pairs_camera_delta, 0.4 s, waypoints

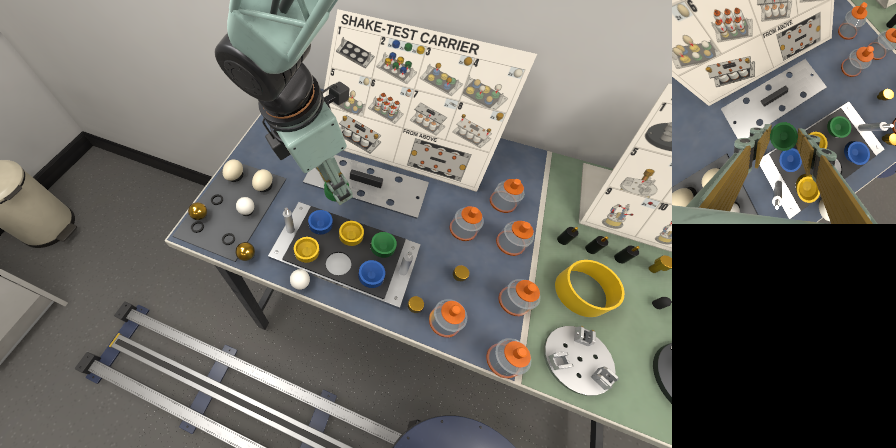R -2 -84 724, 25 36 90, 47 77 -43, 51. Base. Camera 680, 0 -52 -86

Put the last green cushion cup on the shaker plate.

position x=+9 y=+75 z=-39 rotation rx=-1.2 ry=+1.0 rz=+0.5 grip=-5 | base forward=+0 left=+0 turn_left=+0.0
